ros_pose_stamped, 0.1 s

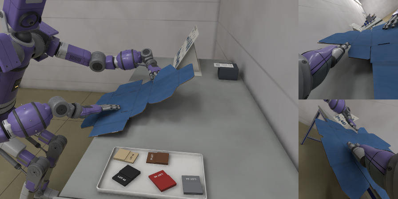R 502 -123 736, 33 21 -92, 61 70 38, 32, tips 56 104 75, 27 144 96, 4 157 97, -18 148 93. L 717 193 805, 23 -40 -89, -45 77 -46, 29, tips 56 -104 75, 26 -143 98, 4 -154 102, -18 -145 97. Base. Camera 849 -1053 1300, -13 90 -41, 99 14 1
right_pose: {position: {x: 0.5023, y: -0.1229, z: 0.7363}, orientation: {x: 0.352, y: 0.914, z: 0.162, w: 0.118}}
right_gripper: {position: 0.0320}
right_thumb: {thumb_x: 0.0563, thumb_y: 0.1035, thumb_z: 0.0747}
right_index: {index_x: 0.0271, index_y: 0.1436, index_z: 0.0961}
right_middle: {middle_x: 0.0045, middle_y: 0.1574, middle_z: 0.0967}
right_ring: {ring_x: -0.0176, ring_y: 0.1484, ring_z: 0.0927}
left_pose: {position: {x: 0.7168, y: 0.1932, z: 0.8045}, orientation: {x: -0.253, y: 0.939, z: -0.227, w: 0.059}}
left_gripper: {position: 0.0293}
left_thumb: {thumb_x: 0.0557, thumb_y: -0.1038, thumb_z: 0.0746}
left_index: {index_x: 0.0257, index_y: -0.1427, index_z: 0.0980}
left_middle: {middle_x: 0.0042, middle_y: -0.1536, middle_z: 0.1020}
left_ring: {ring_x: -0.0175, ring_y: -0.1448, ring_z: 0.0973}
base: {forward: 0.0000, left: 0.0000, turn_left: 0.000}

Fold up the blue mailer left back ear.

right_pose: {position: {x: 0.4953, y: -0.1261, z: 0.7315}, orientation: {x: 0.365, y: 0.924, z: 0.105, w: 0.053}}
right_gripper: {position: 0.0170}
right_thumb: {thumb_x: 0.0556, thumb_y: 0.1041, thumb_z: 0.0742}
right_index: {index_x: 0.0271, index_y: 0.1386, index_z: 0.1021}
right_middle: {middle_x: 0.0042, middle_y: 0.1517, middle_z: 0.1032}
right_ring: {ring_x: -0.0176, ring_y: 0.1447, ring_z: 0.0967}
left_pose: {position: {x: 0.7116, y: 0.1919, z: 0.8145}, orientation: {x: -0.237, y: 0.943, z: -0.228, w: 0.055}}
left_thumb: {thumb_x: 0.0559, thumb_y: -0.1033, thumb_z: 0.0747}
left_index: {index_x: 0.0277, index_y: -0.1437, index_z: 0.0960}
left_ring: {ring_x: -0.0175, ring_y: -0.1447, ring_z: 0.0974}
base: {forward: 0.0001, left: 0.0000, turn_left: 0.000}
